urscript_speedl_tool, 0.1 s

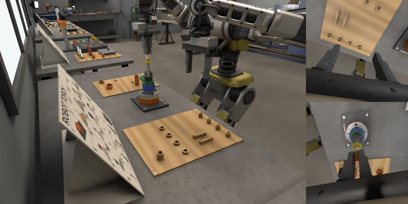R -29 202 925, 0 100 0, -82 0 -57, 9. L 146 226 689, 0 100 0, -60 0 80, 70. Base. Camera 1236, -1 44 90, 100 2 0

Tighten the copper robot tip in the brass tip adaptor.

speedl(in_tool([0.000, 0.000, 0.000, 0.00, 0.00, -2.19]), a=5) # right
rq_move(198) # right
speedl(in_tool([0.000, 0.000, 0.000, 0.00, 0.00, 0.00]), a=5) # left
rq_move(94) # left
set_base([0.000, 0.000, 0.00])
